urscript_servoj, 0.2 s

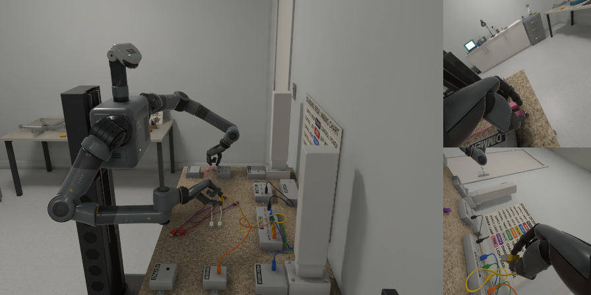R joints -35 24 -6 126 -72 15 61, 456 -203 172, 83 2 -56, 43 61 66, 2, tips 17 33 123, 24 58 124, 6 45 63, -14 43 56. L joints 48 78 -78 69 -83 96 9, 396 482 36, -2 13 -99, 99 12 0, 9, tips 17 -29 123, 25 -64 125, 6 -44 75, -13 -40 66. Torso joints 647. Base. Camera 497 -1399 808, -3 94 -34, 100 3 0
servoj([-0.6127, 0.4157, -0.0984, 2.1910, -1.2598, 0.2598, 1.0604]) # right
rq_move(250) # right
set_thumb([0.017, 0.033, 0.123]) # right
set_index([0.024, 0.058, 0.124]) # right
set_middle([0.006, 0.045, 0.063]) # right
set_ring([-0.014, 0.043, 0.056]) # right
servoj([0.8348, 1.3570, -1.3608, 1.2063, -1.4479, 1.6734, 0.1531]) # left
rq_move(231) # left
set_thumb([0.017, -0.029, 0.123]) # left
set_index([0.025, -0.064, 0.125]) # left
set_middle([0.006, -0.044, 0.075]) # left
set_ring([-0.013, -0.040, 0.066]) # left
set_torso([0.647])
set_base([0.000, 0.000, 0.0000])

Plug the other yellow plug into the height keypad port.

servoj([-0.6510, 0.4418, 0.0066, 2.1908, -1.2136, 0.3990, 0.9471]) # right
rq_move(255) # right
set_thumb([0.022, 0.051, 0.117]) # right
set_index([0.023, 0.041, 0.117]) # right
set_ring([-0.013, 0.042, 0.057]) # right
servoj([0.8351, 1.3576, -1.3606, 1.2077, -1.4481, 1.6736, 0.1541]) # left
set_index([0.026, -0.065, 0.124]) # left
set_middle([0.006, -0.044, 0.074]) # left
set_base([0.000, 0.000, 0.0003])
